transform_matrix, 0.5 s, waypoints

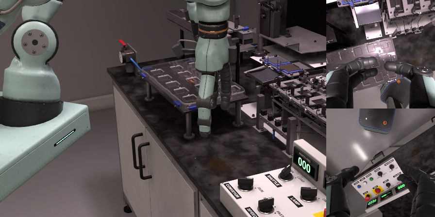R 581 154 187, -1 -1 -100, -13 99 0, 110, tips 0 -70 177, 15 63 178, -15 63 178. L 386 659 143, 21 11 -97, 60 -80 3, 16, tips 0 20 158, 15 -18 160, -15 -18 160. Camera 947 -822 682, -40 81 -42, 90 43 -5
right matrix: -0.991 -0.131 -0.010 0.581 -0.131 0.991 -0.006 0.154 0.011 -0.004 -1.000 0.187; gripper: 0.110; thumb: 0.000 -0.070 0.177; index: 0.015 0.063 0.178; middle: -0.015 0.063 0.178
left matrix: 0.771 0.603 0.205 0.386 0.593 -0.797 0.115 0.659 0.233 0.033 -0.972 0.143; gripper: 0.016; thumb: 0.000 0.020 0.158; index: 0.015 -0.018 0.160; middle: -0.015 -0.018 0.160

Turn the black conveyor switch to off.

right matrix: -0.974 -0.228 0.004 0.620 -0.228 0.974 0.000 0.221 -0.004 -0.001 -1.000 0.108; gripper: 0.074; thumb: 0.000 -0.053 0.177; index: 0.015 0.041 0.178; middle: -0.015 0.041 0.178
left matrix: 0.772 0.604 0.200 0.382 0.595 -0.796 0.109 0.656 0.225 0.035 -0.974 0.157
